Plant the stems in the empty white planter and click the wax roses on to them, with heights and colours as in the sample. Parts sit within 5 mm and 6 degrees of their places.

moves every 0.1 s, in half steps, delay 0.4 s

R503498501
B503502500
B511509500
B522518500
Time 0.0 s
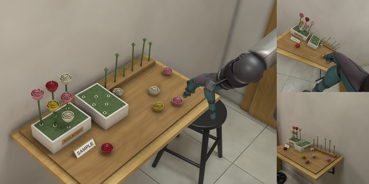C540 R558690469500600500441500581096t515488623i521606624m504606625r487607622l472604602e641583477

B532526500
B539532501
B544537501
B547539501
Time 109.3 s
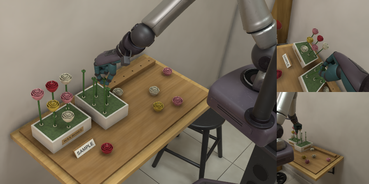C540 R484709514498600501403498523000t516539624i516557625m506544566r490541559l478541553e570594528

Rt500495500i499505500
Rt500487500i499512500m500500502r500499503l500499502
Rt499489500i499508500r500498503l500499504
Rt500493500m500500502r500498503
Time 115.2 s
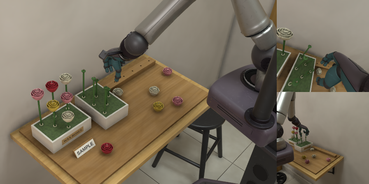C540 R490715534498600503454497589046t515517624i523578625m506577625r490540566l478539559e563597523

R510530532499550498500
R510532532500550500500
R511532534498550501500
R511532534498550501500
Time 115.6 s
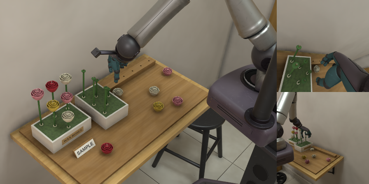C540 R491720539499600502480498598046t515516624i523578625m506577625r490540566l478539559e558602524

R511534534498550501500
R513536534498550501500
R512540536498550501500e471550524
R512544536498550501500e470554529
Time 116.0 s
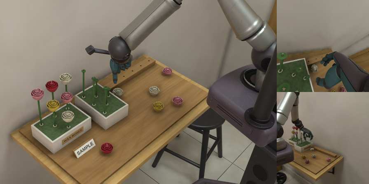C540 R493725544500600502508498600046t515516624i523578625m506577625r490540566l478539559e553607525

R512548536498548501500
R511550528500538500500
R508550521500528500500
R506538510
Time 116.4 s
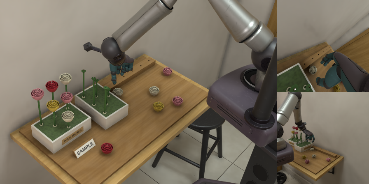C540 R494731550499600501535500594046t515516624i523578625m506577625r490540566l478539559e548614528

R504522505500508500500
hold
hold
hold
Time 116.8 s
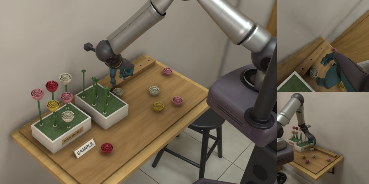C540 R495739554500600500553500585046t515516624i523578625m506577625r490540566l478539559e544622531

hold
hold
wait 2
R503510501
R503524501
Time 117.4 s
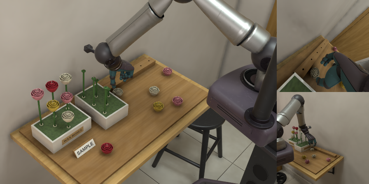C540 R495741555500600500555500583046t515516624i523578625m506577625r490540566l478539559e542625532

R503544501
R500556500
R502558499
R502548499
R502532499
hold
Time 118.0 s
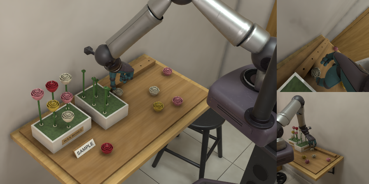C540 R495744555500600500555500583046t515516624i523578625m506577625r490540566l478539559e541627532

hold
hold
hold
Rt500505500i500495500m500495500
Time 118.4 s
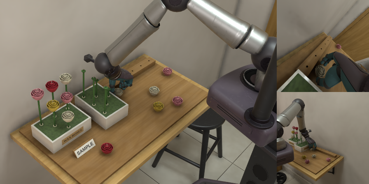C540 R495753555500600500555500583046t515516624i523578625m506577625r490540566l478539559e538633532

hold
Rt500505500i500495500m500495500
Rt500501500i500495500m500495500
Ri501500500m500499500
Rt500506499i500499500m500498499r500500499l501500499
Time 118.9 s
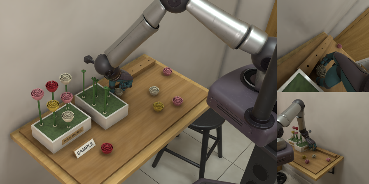C540 R495754555500600500555500583044t515517624i523576625m506576625r490540566l478539559e538634531

Rt501513498i499497499m500496498r500500497l501500497
Rt501515497i499494499m500494498
R504496499i499493499m500493498r500500497l501500497
R504482499t501514498i499492499m499492498r500500497e505492509
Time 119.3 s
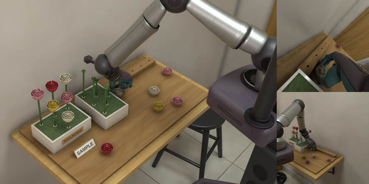C540 R495754555500600500555500583038t515519624i524572625m506572626r490540566l478539559e538634531

R502462499500502500500l500500498
R500434496500506500500t501514497r500500497l500500498
R496408489500508500500l500500498
R490392474500512500500r500501497l500501498
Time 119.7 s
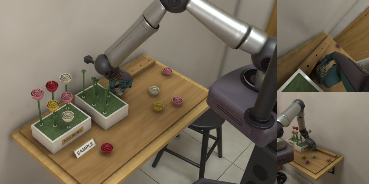C540 R495754555500600500555500583035t515522624i524572625m507572625r490540562l479539556e538633531

R485384461498516501500
R476388445498518501500e517458476
R472394434500518500500t500514497i500493498r500501498l500501499e511470472
R468412429499516498500
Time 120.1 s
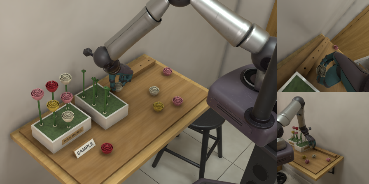C540 R494743554500600500558500582035t515521624i523571626m506572625r490540559l479539553e541628532

R471430432499514498500
R479462446r499502499l500501499
R487488466
R495504482
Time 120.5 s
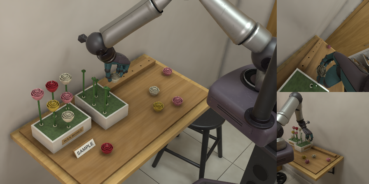C540 R490726546500600500565500576035t515521624i524571625m506572625r490541557l478541552e544620528

hold
hold
hold
hold
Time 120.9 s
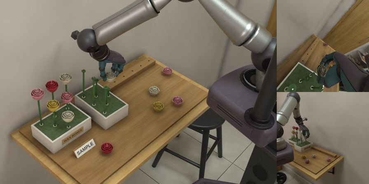C540 R487720537500600500569500573035t514521624i524571625m506572625r490543556l478542551e543620524

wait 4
R503510501
R500522500
R500534500
R500536500
R502532499
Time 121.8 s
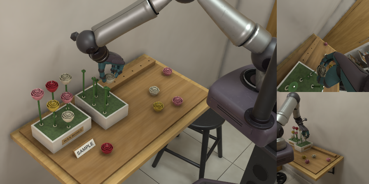C540 R486721537500600500569500573035t514521624i524571625m506572625r490543556l478542551e542620524

R503522501
R502516499
R502512499
R504510499
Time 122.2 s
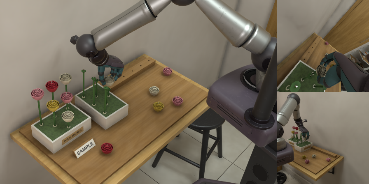C540 R486725537500600500569500573035t514521624i524571625m506572625r490543556l478542551e541623524

R504508500
hold
hold
hold
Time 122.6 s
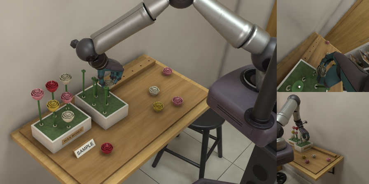C540 R486729537500600500569500573035t514521624i524571625m506572625r490543556l478542551e540625523

hold
hold
Rt501507499i499497500m500496499
Rt500501500i500499500m500499500
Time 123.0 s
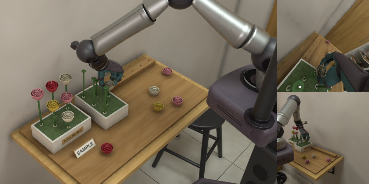C540 R486730537500600500569500573035t514521624i524571625m506572625r490543556l478542551e539626523

Rt500498500i500502500m500502500
Rt500496500i500504500m500504500
hold
Rt500498500m500503500r500499501l500500501
Ri500501500r500498504l500498504
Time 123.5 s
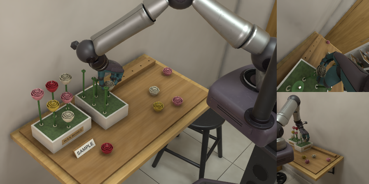C540 R486730537500600500569500573037t514520624i524572625m506572626r490543556l478542551e539626523

Ri500501500l501497504
R502488499r500499506l501499503
R502468499t501500500r500499505
R504460499r500499504l500500502
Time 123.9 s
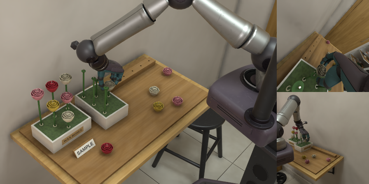C540 R486730537500600500569500573044t514517624i524575625m506577625r490542556l478542551e539626523

R504466499r500500502
Rr500500502l500500502
R502490499r500500502
Rl501500502
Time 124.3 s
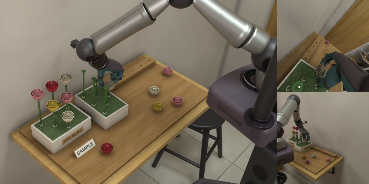C540 R486728537500600500569500573045t515516624i524576625m506577625r490540563l478540555e540625523

hold
Rt500512500i500488500m501488500l501499502
hold
Rt500504500i500499500m500496500
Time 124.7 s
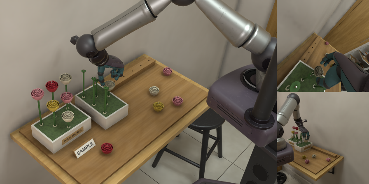C540 R486725537500600500569500573045t515516624i524576625m506577625r490540566l478540558e541623523

Rt500505499i499497499m500498499r500500499l500500499
Rt500503500i500497500m500497500r500501500l500501500
Rt500503499i500496499m500496499r500500499l500500499
Rt501508498i500495499m500495498r500500497l500500498
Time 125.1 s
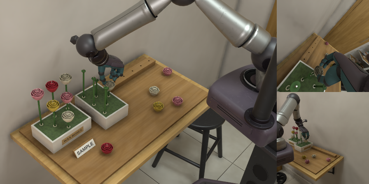C540 R486724537500600500569500573025t515526624i524566626m507567626r490540566l479539560e541622523

Rt500501500i500499500m500499500r500499500l500499500
Rt500505499i500498500m500498500r500500499l501500500
Rt499495501i500502501m500502501r500500502l501500502
Rt499497501
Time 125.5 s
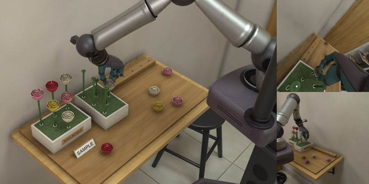C540 R486724537500600500569500573020t515529624i524564625m506564625r490540566l479539559e541622523

Rl500500501
hold
hold
R506504500
R508508499
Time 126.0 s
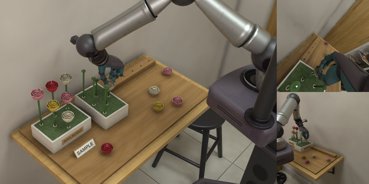C540 R486724537500600500569500573019t515530624i524564625m507564625r490540566l479539560e541622523

R509514501
R506518500e495512508
R504522500
R504524500
hold
R504520499m500498500
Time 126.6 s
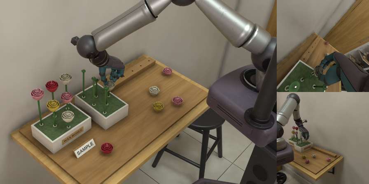C540 R487726537500600500569500573020t515529624i524564626m507564625r490540566l479539560e541623523

Rt501502500
Ri500499500m500499500
Rt501506499i500497499m500497499r500500499l500500499
Rt501508499i500496499r500500497l500500498
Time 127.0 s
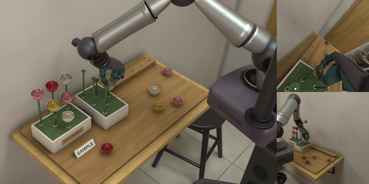C540 R487727537500600500569500573022t515528624i524564625m506566625r490540566l479539560e540624524

Rl501500497
Rr500500497
R504514499i499496499r500501498l500501498
R501504497
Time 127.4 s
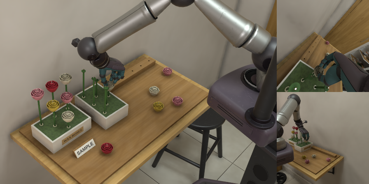C540 R487728537500600500569500573022t514528624i524564625m506567625r490540566l479539559e540624524

R501494497r500501499
R501486497500500500500
R501478497t501505499i500497499m500497499
R504466499t500501500i500499500m500500499
R508454499500498500500t499496500i500503500m500504500
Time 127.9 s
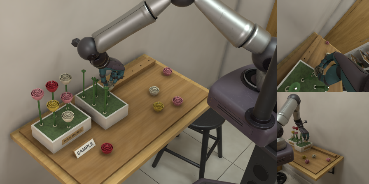C540 R487727537500600500569500573022t514529624i524564625m507567625r490540562l479540556e540624524

R530450499500490500500t500484501i500514501m500514501r500500502l500500502
R556454500500482500500t500485500i500514500m500512501
R585472499500472500500i500510500r500500502
R607494499500464500500r500500502l500500501e565424507
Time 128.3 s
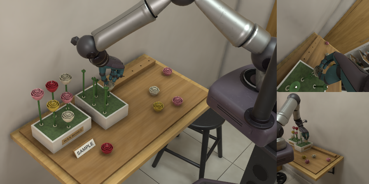C540 R486725537500600500569500573015t515533624i524562625m506564624r490541562l478540556e541622524

R615516498500458500500l500500501e562432506
R615528498500456500500r500500502e555444502
R613538497500454500500l501500501e546454497
R611544498500454500500
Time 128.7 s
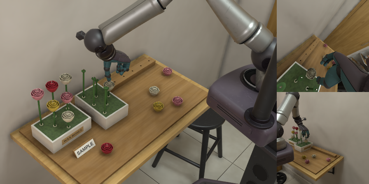C540 R493718537500600500563500578044t514517624i524576625m507578625r490541564l478540558e548613524

R611550498500454500500l501499501
R611556498500454500500
R606564497500458500500
R598570498500462500500
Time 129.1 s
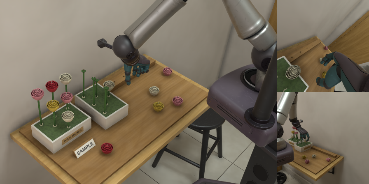C540 R510722537499600500543500590046t514516624i524577625m507578625r490541566l478540559e557603524

R572568498500472500500e467528493
R546558497
R523540498
hold
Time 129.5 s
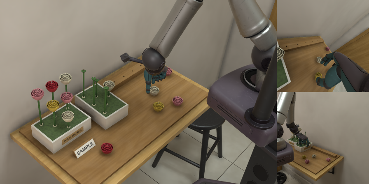C540 R527730537499600500519500598046t514516624i524577625m507578625r490541566l479539560e560599522

R506508500500498500500
hold
hold
hold
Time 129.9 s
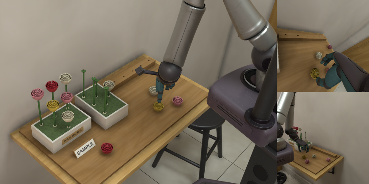C540 R536740537499600500507500600046t514516624i524577625m507578625r490541566l479539560e555604521

hold
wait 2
R501510502
R499524503
R501540502
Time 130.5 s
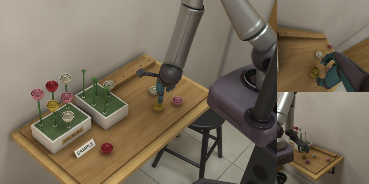C540 R537741537499600500506500600046t514516624i524577625m507578625r490541566l479539560e554604521

R503552501500500500500e452542442
R504556500e448544372
R502550499e454546331
R499532498e472538356
R498516501e487524411
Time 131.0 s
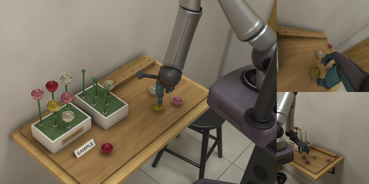C540 R536744537499600500506500600046t514516624i524577625m507578625r490541566l479539560e552607521

hold
hold
hold
hold
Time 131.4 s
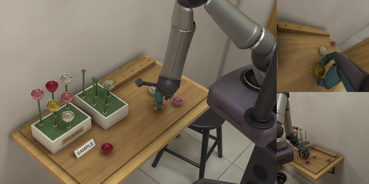C540 R536753537500600500506500600046t514516624i524577625m507578625r490541566l479539560e545614501

Rt501501500i500499500m500499500
Rt501505500i500495500m500495500
hold
Rt500504500i500495500m500495500
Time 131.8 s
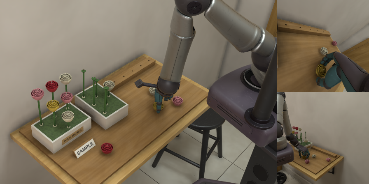C540 R536754537500600500506500600046t514516624i524577625m507578625r490541566l479539560e544615496

Rt500503500i500495500m500495500
Rt500499500i500499500m500499500
Rt500506499i499498499m500498499r500500499l500500499
Rt501512498i499497499m500496498r500500497l500500497
Rt501515497i499495499m500494498
R502488499i500494499r500500497l501500497
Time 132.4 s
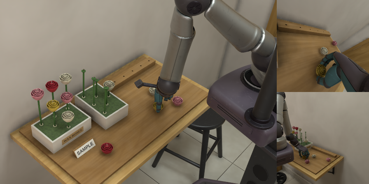C540 R536754537500600500506500600037t515519624i524572625m507572625r490541566l479539560e544615496

R502468499t501514498i500493499m499493499r500500497
R486444497500494500500t501513498l501501498
R462420491500484500500i499493499m500493498r500500497l500500498
R438406485500472500500l500500498
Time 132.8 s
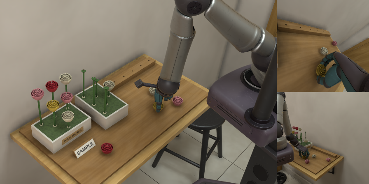C540 R536754537500600500506500600035t515521624i523572625m507572625r490541564l479539557e544615496

R419398480500464500500r500500497l500500498
R408398478500458500500
R401400476500456500500
R396404476500452500500r499501498l500501499
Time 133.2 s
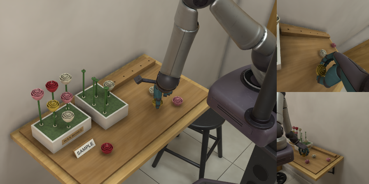C540 R534747536500600500503500600035t515522624i524571625m506572625r490540561l479540554e549609498

R394406475500452500500
R391408474501452502500
R390410472501454502500r500502499l500501499
R391418474501456502500
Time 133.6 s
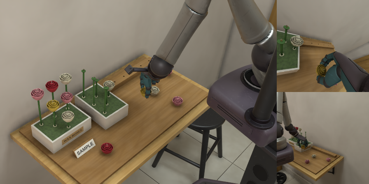C540 R520731533500600500482500598035t515521624i524571625m506572625r491540558l479540552e560598501

R394428475500462500500
R412454478500472500500
R438484485500482500500
R467502492
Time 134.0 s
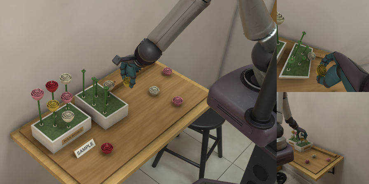C540 R502717529500600500458500591035t515521624i524571625m506572625r490542556l478541551e567592505

R485506495501494502500
hold
hold
hold
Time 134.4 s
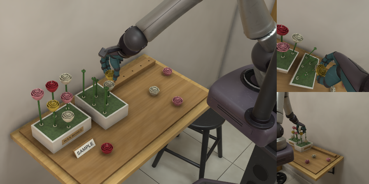C540 R487709525501600500443500582035t515521624i524571625m506572625r490543556l478541551e567592508

hold
hold
hold
hold
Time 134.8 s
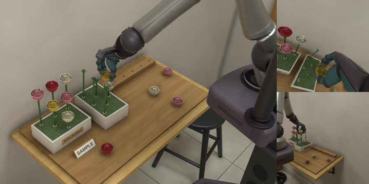C540 R485709525500600500440500580035t515521624i524571625m506572625r490543556l478541551e565593507

R504510500
R504522500
R504534500
R503538501
R503532501e479516502
R504524499
R504514499
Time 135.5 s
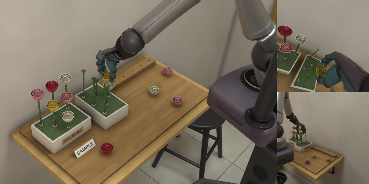C540 R485711525500600500440500580035t515521624i524571625m506572625r490543556l478541551e564594507

R504512499
R504510499
R504508499
hold
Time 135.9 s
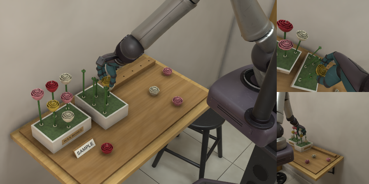C540 R485716525500600500440500580035t515521624i524571625m506572625r490543556l478541551e561597507

hold
hold
hold
hold
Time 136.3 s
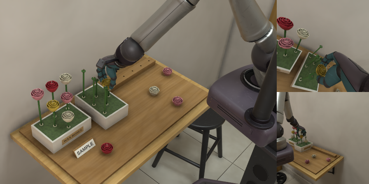C540 R485719525500600500440500580035t515521624i524571625m506572625r490543556l478541551e560598507

Rt500507499i499497499m500497499
Rt499500500i500499500m500499500
Rt500498500i500502500m500502500
Rt500496500i500504500m500504500
Ri500504500m500504500
Ri500503500
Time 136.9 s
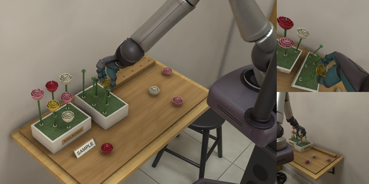C540 R485719525500600500440500580036t515521624i524572625m506572625r490543556l478541551e560598506

Rr500498503l501498503
Rr500498506l500498505
R504488499r500498506l500499504
R504470499r500500502l500500502
